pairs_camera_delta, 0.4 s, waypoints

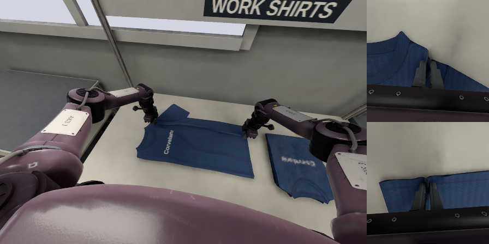R 398 93 803, 1 58 82, -18 80 -57, 7. L -210 5 867, 0 58 82, 19 -80 57, 6. Base. Head 11 54. Camera 721, 0 -58 -81

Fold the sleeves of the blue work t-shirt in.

R: position x=+0 y=+2 z=-9 rotation rx=-0.3 ry=+0.0 rz=+0.0 grip=+1 | L: position x=-2 y=+0 z=-9 rotation rx=-0.2 ry=-0.2 rz=+0.1 grip=+1 | base forward=+0 left=+0 turn_left=+0.0
